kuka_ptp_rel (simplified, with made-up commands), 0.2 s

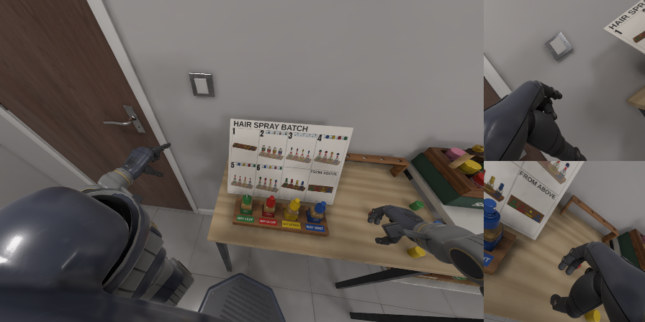R joints 86 65 -88 125 51 -73 30, 415 -271 103, 0 0 -100, 99 10 0, 42, tips 15 18 124, 24 75 126, 6 75 125, -10 40 66, -21 39 60. L joints 95 6 -18 114 78 -81 -58, 364 452 153, 71 1 -71, -71 -1 -71, 72, tips 15 12 123, 16 -105 124, 6 -44 77, -10 -40 73, -21 -37 70. Torso joints 592. Base. Camera 105 30 592, 62 26 -74, 39 -92 0

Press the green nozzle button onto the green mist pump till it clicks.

R: GRIP(42.3)
L: GRIP(71.4)
L: SET_middle({middle_x -0.2, middle_y 0.6, middle_z -0.5})
L: SET_little({little_x 0.6, little_y 1.1, little_z -1.0})
